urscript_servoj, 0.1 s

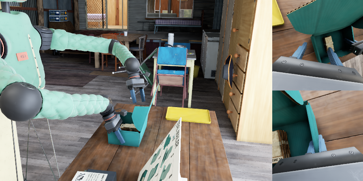R joints 80 38 -109 118 -139 71 -88, 696 -76 28, 47 1 -89, 4 -100 0, 9. L joints 73 56 -85 119 70 -62 41, 720 172 153, 29 -32 -90, -44 -88 18, 70. Torso joints 724. Base. Camera 1018 -1161 646, -22 93 -30, 97 23 1
servoj([1.3957, 0.6579, -1.9029, 2.0549, -2.4326, 1.2359, -1.5348]) # right
rq_move(234) # right
servoj([1.2804, 0.9687, -1.4808, 2.0756, 1.2179, -1.0847, 0.7183]) # left
rq_move(93) # left
set_torso([0.724])
set_base([0.000, 0.000, 0.0000])

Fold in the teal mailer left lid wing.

servoj([1.3937, 0.6563, -1.9044, 2.0528, -2.4363, 1.2336, -1.5351]) # right
rq_move(255) # right
servoj([1.2553, 1.0489, -1.4633, 2.0777, 1.2567, -0.9365, 0.5178]) # left
rq_move(83) # left
set_base([0.000, 0.000, 0.0005])
